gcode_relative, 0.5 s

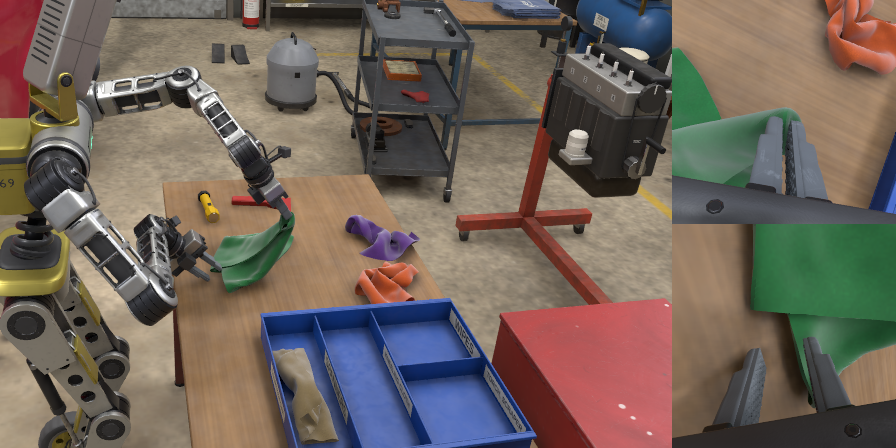R 379 -20 30, 70 14 -70, 71 0 71, 32. L 558 -50 208, 51 13 -85, 24 -97 0, 5. Base. Camera 224 -1705 1130, 24 84 -49, 97 -23 7

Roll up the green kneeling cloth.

T1 G91 G1 X11.9 Y-1.3 Z-3.1 A0.0 B0.0 C0.5 S31.9
T2 G91 G1 X0.0 Y0.0 Z0.0 A0.0 B0.0 C0.0 S6.9
